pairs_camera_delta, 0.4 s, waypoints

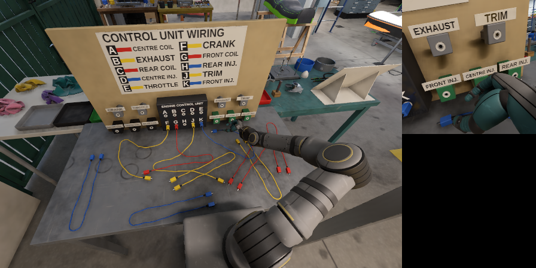R 136 -36 863, -75 13 65, 41 -68 61, 18, tips 13 18 104, 13 61 105, 6 37 62. Base. Head -8 49. Camera 706, 0 -66 -75

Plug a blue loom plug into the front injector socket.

position x=-3 y=+7 z=+41 rotation rx=+0.6 ry=-5.9 rz=-6.7 grip=-1 thumb thumb_x=+0 thumb_y=+0 thumb_z=+0 index index_x=+0 index_y=+0 index_z=+0 middle middle_x=+0 middle_y=+0 middle_z=-1 | base forward=+0 left=+0 turn_left=+0.0
